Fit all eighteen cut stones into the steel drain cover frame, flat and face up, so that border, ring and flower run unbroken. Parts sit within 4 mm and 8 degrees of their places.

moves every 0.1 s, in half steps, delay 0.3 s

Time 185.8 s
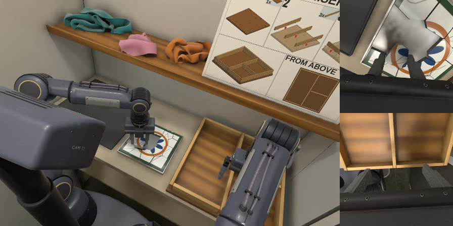C545 R569642317500600500591500458110e526604254 L489676374500600500600500506046e411610371

L497502500
L497504500
L498504499
L497504497
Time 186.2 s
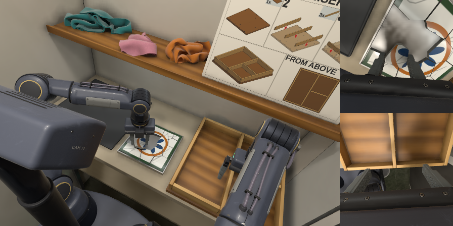C545 R569642317500600500591500458110e526604254 L489677375500600500600500506046e411610371

L497504497
L498504499
L500502500
hold
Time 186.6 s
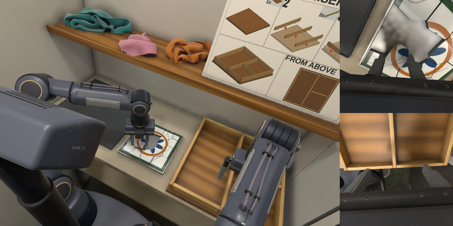C545 R569642317500600500591500458110e526604254 L489678375500600500600500506046e411610371

hold
hold
L497498497500498500500
hold
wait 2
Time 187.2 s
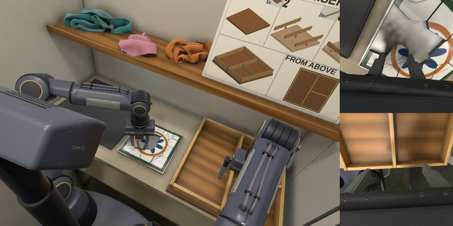C545 R569642317500600500591500458110e526604254 L489678375500600500600500506046e411610371

hold
hold
L500498497501500498514
L500498497501500498508
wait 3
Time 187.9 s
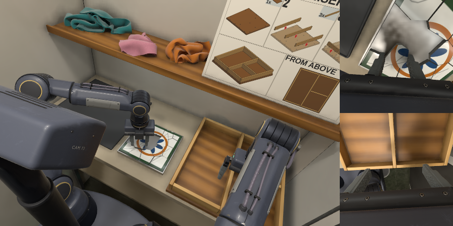C545 R569642317500600500591500458110e526604254 L489678374500600501600500506046e411610371

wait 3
L497498500
L496494499
L496490499
L493486502500502500500
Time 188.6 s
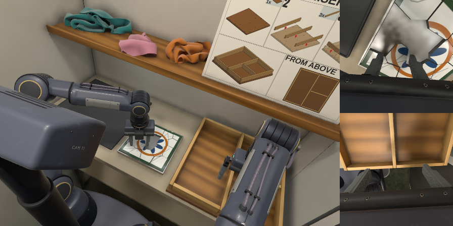C545 R569642317500600500591500458110e526604254 L489678374500600501600500506054e411610371

L474482510500506500500
L452480517500510500503
L426486524500514500500
L408492530500518500500
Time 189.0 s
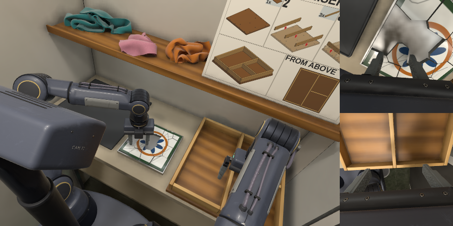C545 R569642317500600500591500458110e526604254 L488676375500600501600500506054e410609370

L402498533500520500500
L405500536500520500496
L405500536500518503500
L401498538500520503500
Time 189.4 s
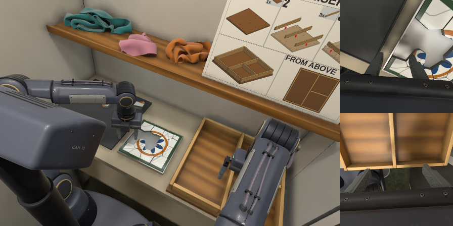C545 R569642317500600500591500458110e526604254 L474674380501600501600499496057e398606360

L400498539500520500500
L400500539500520500496
L401500535502520501500
L404500535502520501500
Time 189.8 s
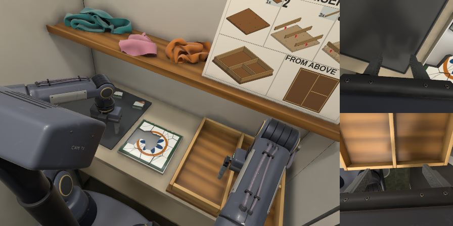C545 R568642317500600500591500458110e526604254 L453674388500600500598500482055e392602341

L403500536502520501500
L405500536500520503500
L408502536500520503500
L411504535500520500500
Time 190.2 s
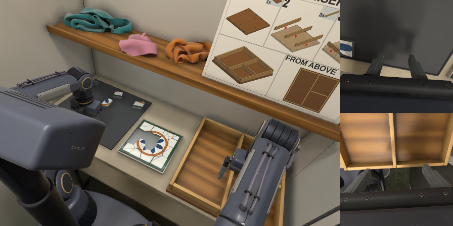C545 R568642317500600500591500458110e526604254 L435674394501600501595499469051e393600329

L434506526500514500500
L455506517502508501500
L478506508502504501500
L487504503
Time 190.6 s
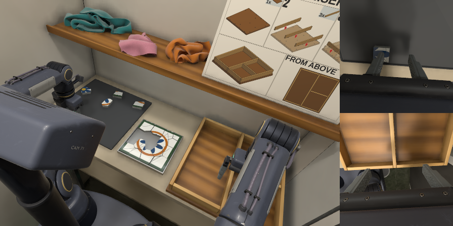C545 R568642317500600500591500458110e526604254 L412674403501600500589499454051e394600329

L496502499
hold
hold
hold
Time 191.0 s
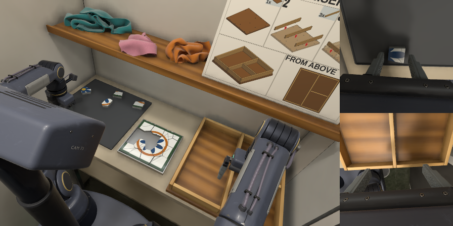C545 R568642317500600500591500458110e526604254 L406676405501600501587500451051e394600330

hold
hold
L503500500
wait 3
L498504499
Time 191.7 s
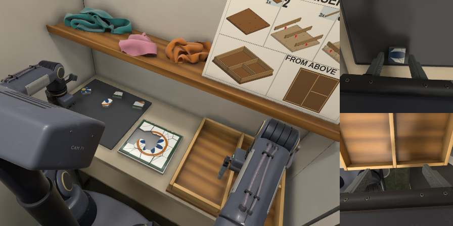C545 R568642317500600500591500458110e526604254 L406676405501600501587500451051e394600330

L498508499
L498512499
L500514500
L500512500
L498508499
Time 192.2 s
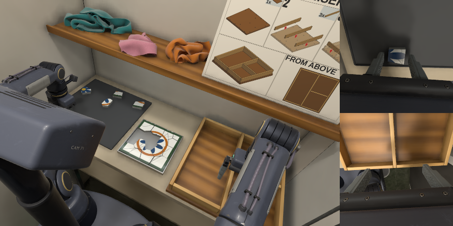C545 R568642317500600500591500458110e526604254 L406677405501600501587500451051e394600330

L498504499
hold
hold
L501500498500502500496
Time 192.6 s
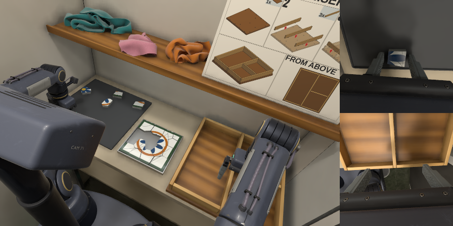C545 R568642317500600500591500458110e526604254 L406680405501600501587500451051e394600331

hold
hold
hold
L498498499
L498498499500500500496
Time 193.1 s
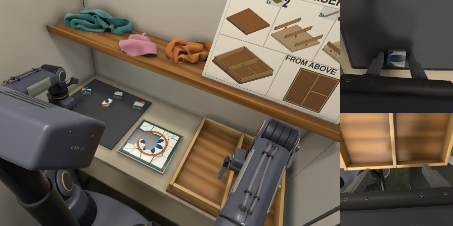C545 R568642317500600500591500458110e526604254 L406680405501600501587500450051e394600331

hold
L500500500500500500496
hold
L500498500500500500496
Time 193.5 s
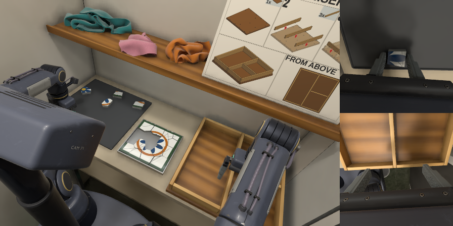C545 R568642317500600500591500458110e526604254 L406680405501600501587500450043e394600331

hold
L498500499500500500496
hold
L500498497500500500496
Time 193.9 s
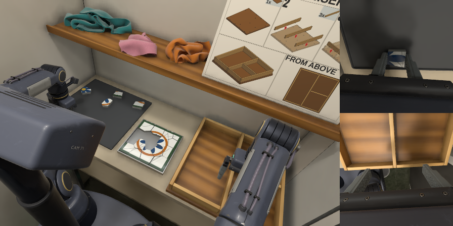C545 R568642317500600500591500458110e526604254 L406680406500600500587500450038e394600331

hold
hold
L500500500
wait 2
L498496499
L498494499
L498490499
L500486497
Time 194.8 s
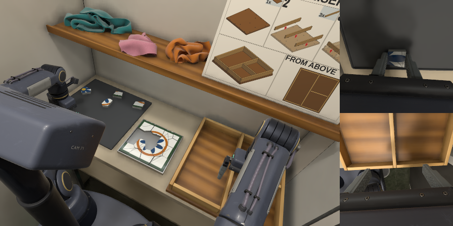C545 R568642317500600500591500458110e526604254 L406680405500600500587500450037e394600331

L507480495500496500500
L515476494500492500500
L536478491500482500500
L557484485500470500500
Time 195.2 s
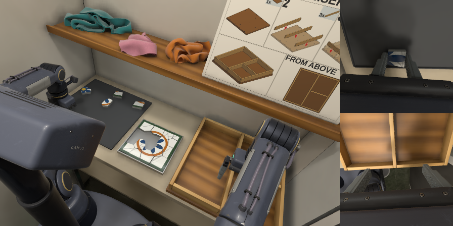C545 R568642317500600500591500458110e526604254 L406678405500600500587500450037e394600330

L567492482500464500500
L569496482500464500500
L574498483498464499500
L575498484498462499500
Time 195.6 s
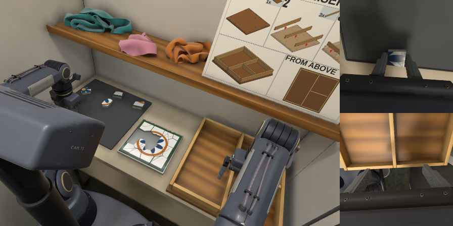C545 R568642317500600500591500458110e526604254 L414674403500600501593500462037e394600329

L578500484501460498500
L575500484501462498500
L577498483498462499500
L574498483498462499500
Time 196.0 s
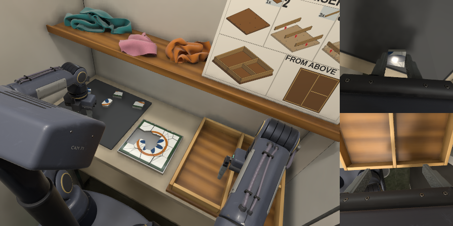C545 R568642317500600500591500458110e526604254 L429673400500600500599500489037e392601333

L574500483501462498500e498514558
L575498482501460498500
L574498483500460500500
L575500482500462500500
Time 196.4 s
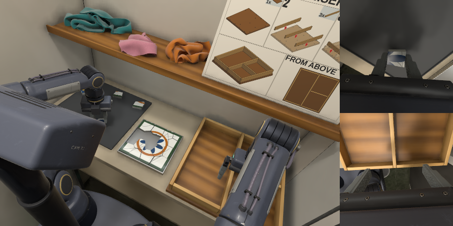C545 R568642317500600500591500458110e526604254 L446673397500600500599500517037e392602343

L574500483501462498500
L575498482500462497500
L575498482500462497500
L572498482500462500500
